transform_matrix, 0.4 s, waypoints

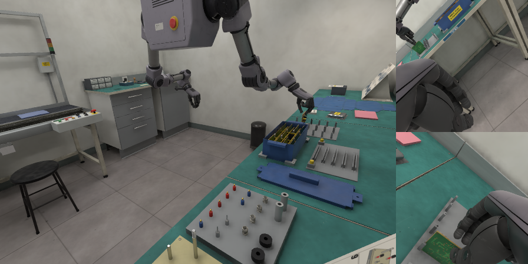R 560 -393 91, 1 -5 -100, 9 -99 5, 13, tips 15 33 124, 22 61 125, 5 61 125, -11 40 66, -27 37 59. L 408 324 72, 5 -9 -99, 10 99 -9, 8, tips 15 -35 124, 21 -58 125, 5 -58 125, -11 -40 66, -27 -38 59. Base. Camera -670 -659 427, 69 62 -36, 65 -76 -6
right matrix: 0.996 0.093 0.007 0.560 0.093 -0.994 -0.049 -0.393 0.002 0.049 -0.999 0.091; gripper: 0.013; thumb: 0.015 0.033 0.124; index: 0.022 0.061 0.125; middle: 0.005 0.061 0.125; ring: -0.011 0.040 0.066; little: -0.027 0.037 0.059
left matrix: -0.994 0.103 0.047 0.408 0.098 0.991 -0.094 0.324 -0.056 -0.089 -0.994 0.072; gripper: 0.008; thumb: 0.015 -0.035 0.124; index: 0.021 -0.058 0.125; middle: 0.005 -0.058 0.125; ring: -0.011 -0.040 0.066; little: -0.027 -0.038 0.059
base: 0.000 0.000 0.000

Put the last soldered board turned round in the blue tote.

right matrix: 0.996 0.093 0.008 0.560 0.093 -0.994 -0.049 -0.394 0.004 0.050 -0.999 0.084; ring: -0.012 0.041 0.065; little: -0.027 0.038 0.059
left thumb: 0.015 -0.036 0.124; index: 0.021 -0.059 0.125; little: -0.028 -0.038 0.059
